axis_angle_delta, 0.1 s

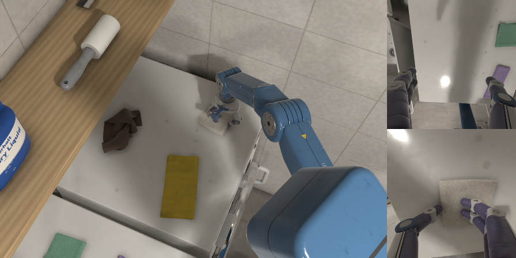R 506 -652 20, 0 0 -100, 99 -12 0, 32, tips 0 -25 145, 12 25 146, -12 24 146. L 659 225 228, 0 0 -100, 0 -100 0, 126, tips 0 75 145, 12 -74 147, -12 -74 147. Camera 317 136 1320, 18 -47 -86, -92 -39 2

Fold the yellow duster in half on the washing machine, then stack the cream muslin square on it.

right position: 0.0 0.0 0.0; gripper: 2.7; thumb: 0.0 0.4 0.0; index: 0.0 -0.4 0.0; middle: 0.0 -0.5 0.0
left position: 0.0 0.0 0.0; rotation: -0.02 -1.00 0.01 0.1
